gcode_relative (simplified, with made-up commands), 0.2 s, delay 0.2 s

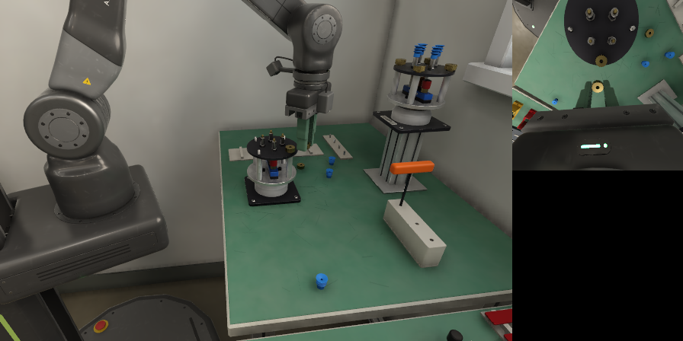R 482 -148 987, 0 0 -100, 88 47 0, 21. Base. Camera 119 -612 1259, 40 76 -51, 88 -47 -1

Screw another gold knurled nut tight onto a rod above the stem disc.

G91 G1 X-28.6 Y24.1 Z0.6 A0.4 B0.2 C16.4 S0.0
